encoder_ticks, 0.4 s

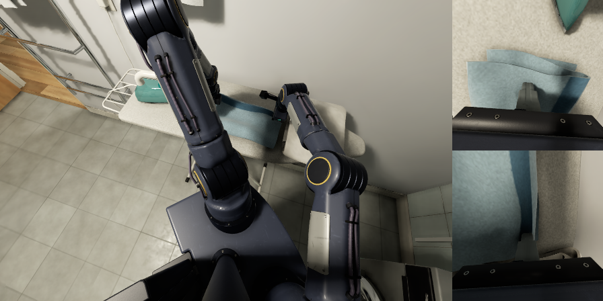R joints -53 95 13 29 -28 54 -70, 431 407 922, 18 32 -93, 66 66 35, 0. L joints 93 22 27 112 -31 26 89, 194 566 911, 9 8 -99, 70 70 12, 0. Torso joints 588. Camera -1 58 1584, 20 39 -90, 89 -46 0
1441,3126,2199,2372,1732,2664,1247,0,3106,2293,2354,3326,1698,2342,3066,0,588

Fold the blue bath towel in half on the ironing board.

1439,3138,2200,2356,1733,2677,1243,0,3106,2296,2353,3323,1698,2342,3065,0,587
